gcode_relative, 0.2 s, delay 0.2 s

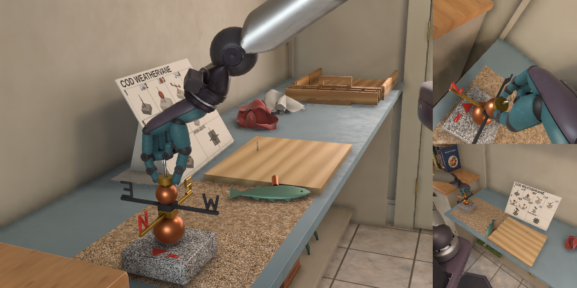R 653 167 965, 4 8 -100, 94 -34 1, 11, tips 16 30 125, 17 65 125, 7 45 69, -10 41 62, -21 40 56. Base. Camera 557 988 1257, 1 -96 -28, -100 0 -3

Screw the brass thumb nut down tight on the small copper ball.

G91 G1 X0.0 Y0.0 Z0.0 A0.0 B0.0 C0.0 S18.5
M100 (thumb) -1.5 -3.3 0.0
M100 (index) 1.0 2.5 -0.1
